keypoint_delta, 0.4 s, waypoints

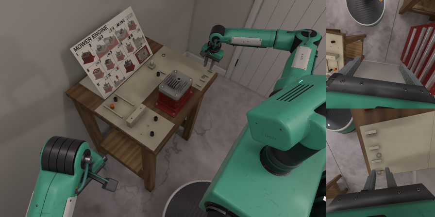R 289 907 895, 0 100 -1, -82 0 57, 26. L -173 641 170, 0 100 0, -58 0 -82, 110. Base. Camera 971, 4 83 55, 100 -4 0

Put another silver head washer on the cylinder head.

R524530514500499502500499502 L500500500 B500500500
